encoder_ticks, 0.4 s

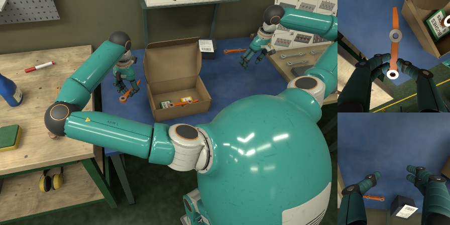R joints 98 100 -51 129 110 -95 -34, 384 -300 992, 6 0 -100, 0 100 0, 56, tips 0 -37 145, 12 36 147, -12 37 147. L joints 100 84 -56 113 103 -99 91, 459 278 976, 2 1 -100, -80 -59 -2, 10, tips 0 14 145, 12 -13 146, -12 -14 146. Torso joints 399. Base. Camera -157 410 1608, 55 -29 -78, -44 -90 3
3164,3184,1468,3512,3297,969,1667,56,0,-37,145,12,36,147,-12,37,147,3190,3008,1414,3333,3215,917,3084,10,0,14,145,12,-13,146,-12,-14,146,399,0,0,2048

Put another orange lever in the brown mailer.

3164,3184,1468,3511,3296,968,1666,57,0,-38,145,12,36,146,-12,37,147,3188,3070,1475,3558,3313,939,2967,0,0,-11,132,12,7,137,-12,7,137,399,0,0,2048
